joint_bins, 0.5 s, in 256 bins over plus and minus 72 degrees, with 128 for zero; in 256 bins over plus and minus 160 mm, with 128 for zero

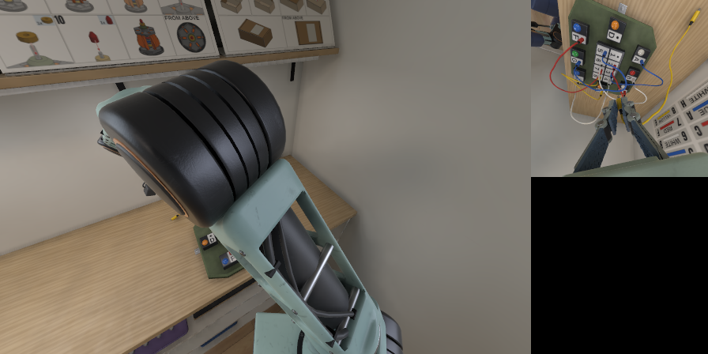R joints -68 29 -15 87 -24 72 86, 420 343 253, 36 -37 -86, 43 88 -20, 11. Torso joints 379. Head 2 42. Camera 3 138 683, 74 3 -67, 4 -100 0

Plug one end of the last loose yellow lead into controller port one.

119 143 122 132 132 122 176 1 128 128 128
